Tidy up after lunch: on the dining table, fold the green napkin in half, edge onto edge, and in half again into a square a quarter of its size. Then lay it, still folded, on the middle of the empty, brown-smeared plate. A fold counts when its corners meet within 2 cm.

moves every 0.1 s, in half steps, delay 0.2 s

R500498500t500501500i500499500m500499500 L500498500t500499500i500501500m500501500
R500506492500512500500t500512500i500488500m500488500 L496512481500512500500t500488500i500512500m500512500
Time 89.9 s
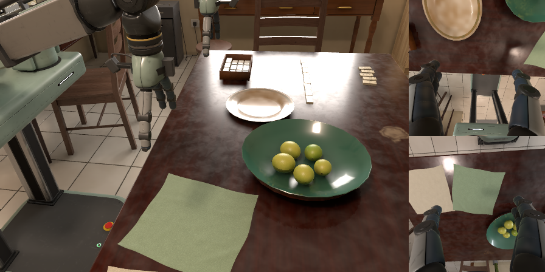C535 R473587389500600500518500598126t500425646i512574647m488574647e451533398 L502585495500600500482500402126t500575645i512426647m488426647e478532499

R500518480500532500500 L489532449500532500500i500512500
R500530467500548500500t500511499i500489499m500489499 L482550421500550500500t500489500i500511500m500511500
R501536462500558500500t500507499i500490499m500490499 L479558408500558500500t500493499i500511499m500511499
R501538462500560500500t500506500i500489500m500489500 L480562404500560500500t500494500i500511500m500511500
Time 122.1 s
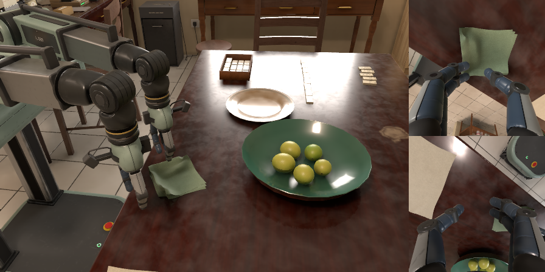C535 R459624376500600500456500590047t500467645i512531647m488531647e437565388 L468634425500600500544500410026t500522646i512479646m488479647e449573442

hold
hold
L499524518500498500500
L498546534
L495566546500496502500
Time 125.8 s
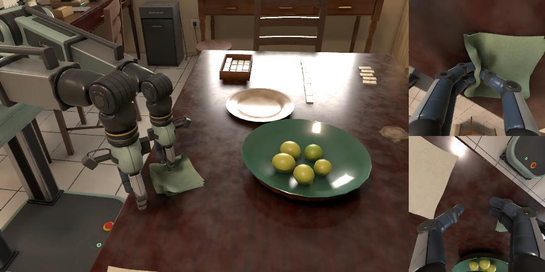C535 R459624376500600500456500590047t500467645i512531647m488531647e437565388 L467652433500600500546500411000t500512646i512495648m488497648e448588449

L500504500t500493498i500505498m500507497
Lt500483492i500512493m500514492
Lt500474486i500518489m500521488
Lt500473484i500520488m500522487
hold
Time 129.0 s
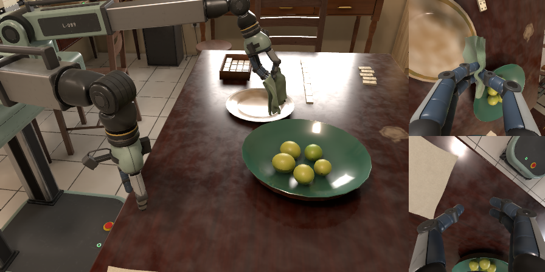C535 R459624376500600500456500590047t500467645i512531647m488531647e437565388 L556617503550585483569449449000t500509645i512497646m488499647e500565513

hold
hold
L498498500500498498500
hold
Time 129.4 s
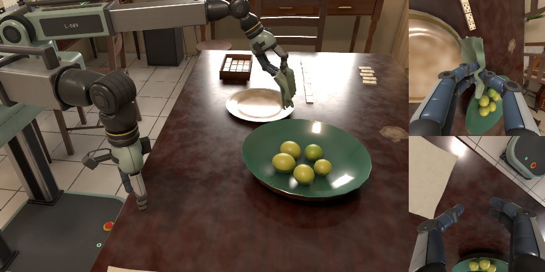C535 R459624376500600500456500590047t500467645i512531647m488531647e437565388 L559616506555581483567444451000t500509645i512497646m488499647e500568517

L498498500
hold
hold
hold
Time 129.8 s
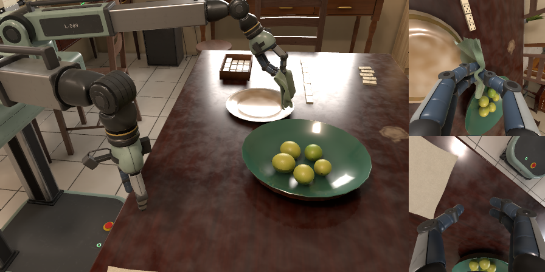C535 R459624376500600500456500590047t500467645i512531647m488531647e437565388 L559616506556581483567444451000t500509645i512497646m488499647e500568517

hold
hold
hold
hold
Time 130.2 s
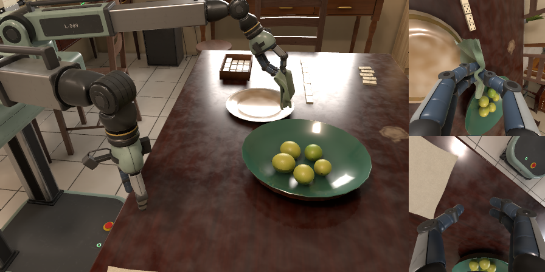C535 R459624376500600500456500590047t500467645i512531647m488531647e437565388 L559616506556581483567444451000t500509645i512497646m488499647e500568517

hold
hold
hold
hold
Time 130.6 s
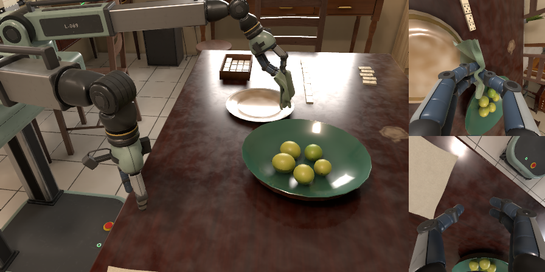C535 R459624376500600500456500590047t500467645i512531647m488531647e437565388 L559616506556581483567444451000t500509645i512497646m488499647e500568517

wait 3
L481524513500502510500
L461548525500502520500
L447568535501502529500
L442572538502502533500
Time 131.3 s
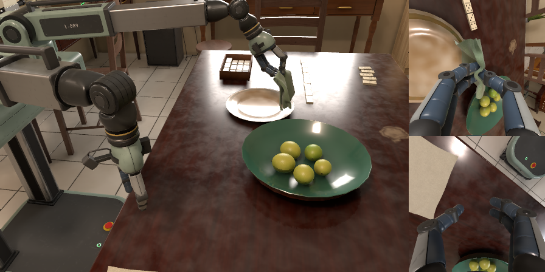C535 R459624376500600500456500590047t500467645i512531647m488531647e437565388 L556620507552584483569447451000t500509645i512497646m488499647e500569518

L440572535502502533500
L440570537502502533500
L440568537504502531500
L442560538507502530500
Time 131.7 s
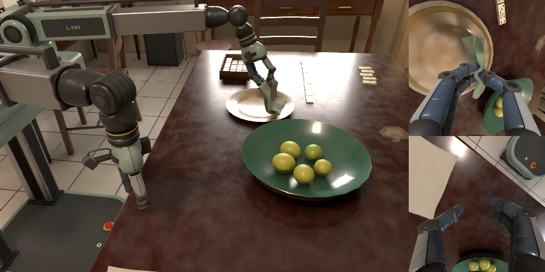C535 R459624376500600500456500590047t500467645i512531647m488531647e437565388 L545634514534593484578463450000t500509645i512497646m488499647e499576523

L447552533507502526500
L454544530508502522500
L468528520
L482514511504500509500t500475486i500519489m500521488
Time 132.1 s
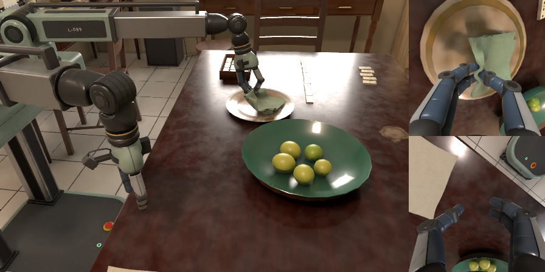C535 R459624376500600500456500590047t500467645i512531647m488531647e437565388 L537642519521597487582475448000t500509645i512497646m488499647e499582527

Lt500484491i500509494m500511493
Lt500502498i500492499m500492498
L500498500500500500500t500516501i500480501m500482500
Lt500519502i500478501m500478500
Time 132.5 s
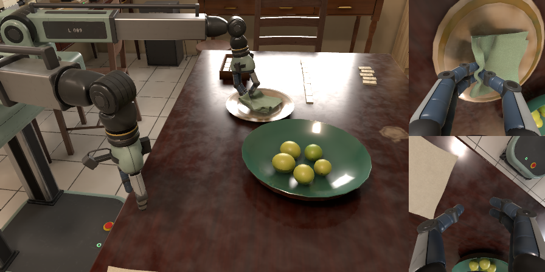C535 R459624376500600500456500590047t500467645i512531647m488531647e437565388 L535644521517598489582479447000t500509643i512494645m488496645e499583527

Lt500517502i500482501m500480501
Lt500507500i500492500m500489500
Lm500496500
hold
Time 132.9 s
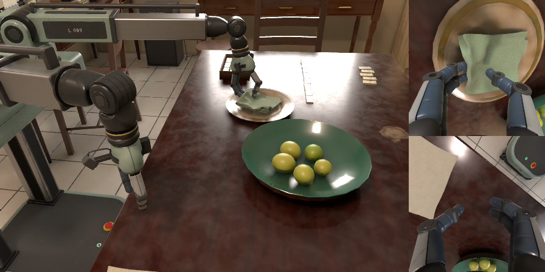C535 R459624376500600500456500590047t500467645i512531647m488531647e437565388 L535644521517598489582479447034t500527645i512475647m488475646e499583527

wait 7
L493466503t500508500i500492500m500492500
L491434506502500500500
L494408501508500501500
L504404491514498503500
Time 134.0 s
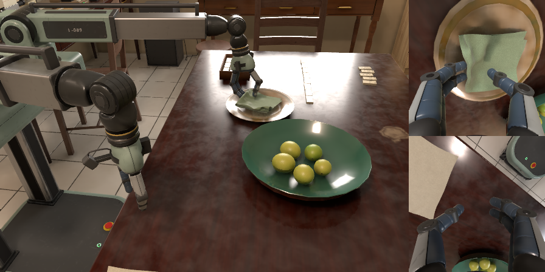C535 R459624376500600500456500590047t500467645i512531647m488531647e437565388 L534638521517598489582479447047t500533645i512469647m488469646e498579527

L515416476521498498500
L525432466528496493500
L532444459531496486500
L534454460530498481500
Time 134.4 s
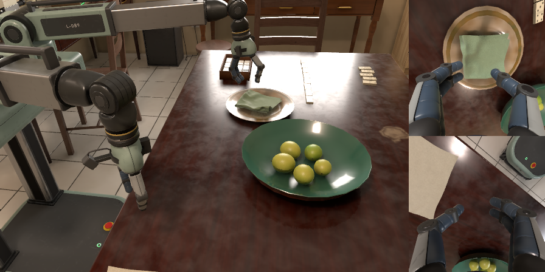C535 R459624376500600500456500590047t500467645i512531647m488531647e437565388 L536625518519598502583485446050t500534645i512467647m488467646e499567520

L524468472521498486500
hold
L503494494503500496500
R500498500
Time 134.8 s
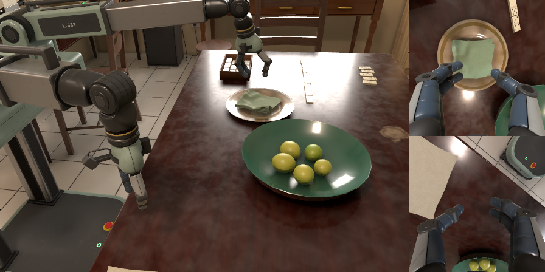C535 R459624376500600500456500590047t500467645i512531647m488531647e437565388 L540620514526596513582485445050t500534645i512467647m488467646e499563508

hold
hold
L519512477492502488500
L537528454486504479500
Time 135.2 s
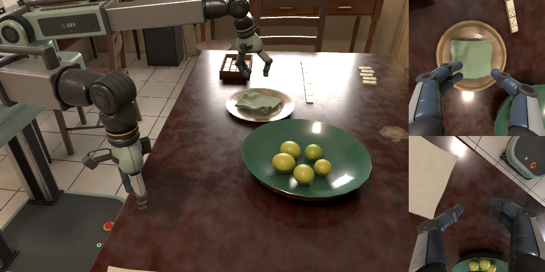C535 R459624376500600500456500590047t500467645i512531647m488531647e437565388 L540620513527596513582484445050t500534645i512467647m488467646e499563508

L553540435479504472500
L556544431477504469500
L553550435477504469500
L546556442481504472500
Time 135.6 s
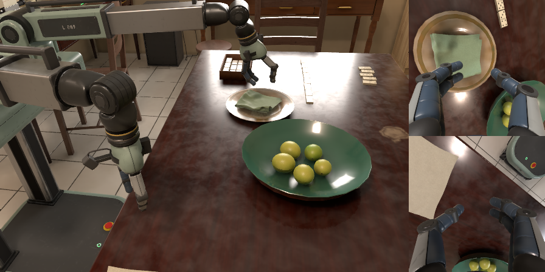C535 R459624376500600500456500590047t500467645i512531647m488531647e437565388 L548626504540592503578468446050t500534645i512467647m488467646e499570506

L531558463486504479500
L518558483492502486500
L506550499
L503540505499500496500
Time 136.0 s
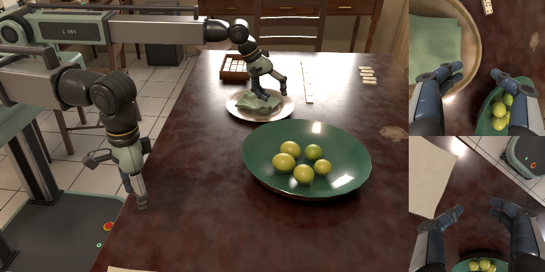C535 R459624376500600500456500590047t500467645i512531647m488531647e437565388 L555635497551586494572454448050t500534645i512467647m488467646e499582504

L501524504
hold
L500502502
hold
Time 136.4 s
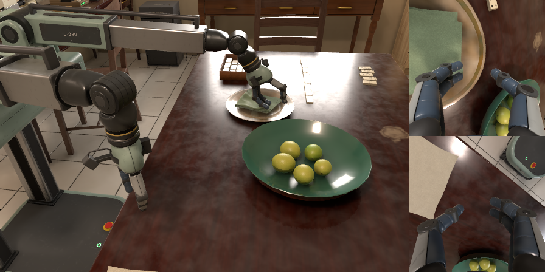C535 R459624376500600500456500590047t500467645i512531647m488531647e437565388 L555641497553585493571452448050t500534645i512467647m488467646e498587504

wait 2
L500476500
L498454500
L493438503502500502500
L486434508501500506500
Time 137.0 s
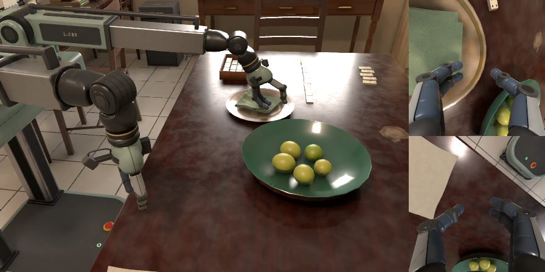C535 R459624376500600500456500590047t500467645i512531647m488531647e437565388 L555638497552585493571452448050t500534645i512467647m488467646e498584504

L473440515501500515500
L461444523502500521500
L450452529505500529500
L441456533506500534500
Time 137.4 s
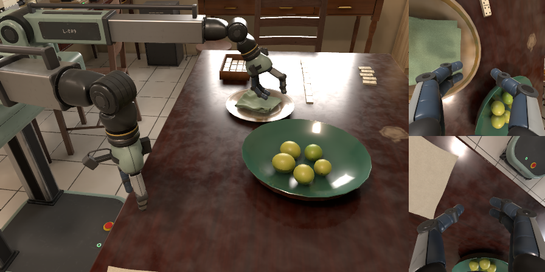C535 R459624376500600500456500590047t500467645i512531647m488531647e437565388 L551628499547588494574457448050t500534645i512467647m488467646e498574506

L432460538507500540500
L429462539507500540500
L447472531505500529500
hold
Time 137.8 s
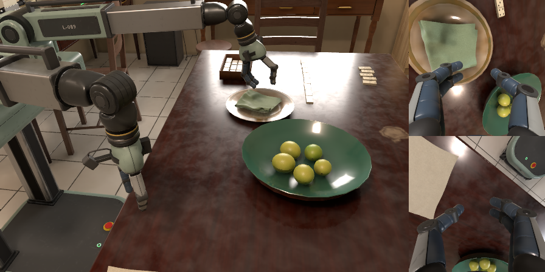C535 R459624376500600500456500590047t500467645i512531647m488531647e437565388 L540622505528596497581475446050t500534645i512467647m488467646e498564509

hold
hold
L500498500500500502500
hold
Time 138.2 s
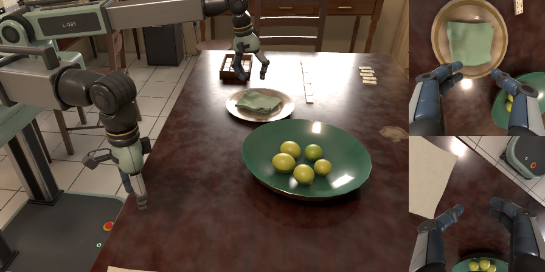C535 R459624376500600500456500590047t500467645i512531647m488531647e437565388 L537620508521598499582481446050t500534645i512467647m488467646e499562511

hold
hold
hold
hold
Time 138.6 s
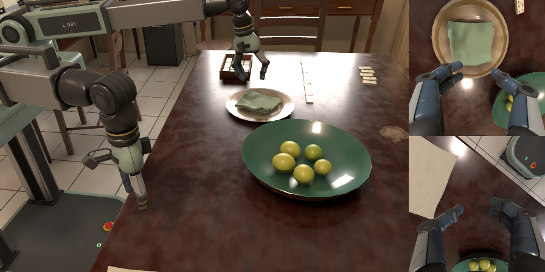C535 R459624376500600500456500590047t500467645i512531647m488531647e437565388 L537620508520598498582482446050t500534645i512467647m488467646e499562511

hold
hold
hold
hold
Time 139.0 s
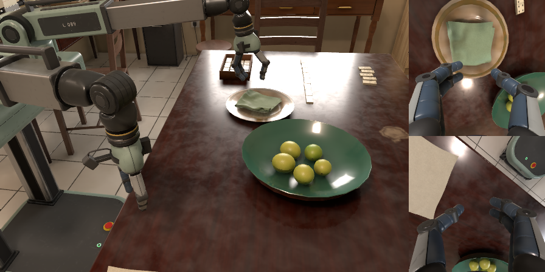C535 R459624376500600500456500590047t500467645i512531647m488531647e437565388 L537620508520598498582482446050t500534645i512467647m488467646e499562511

hold
hold
hold
hold
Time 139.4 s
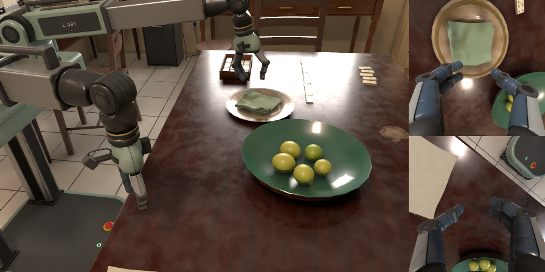C535 R459624376500600500456500590047t500467645i512531647m488531647e437565388 L537620508520598498582482446050t500534645i512467647m488467646e499562511

done
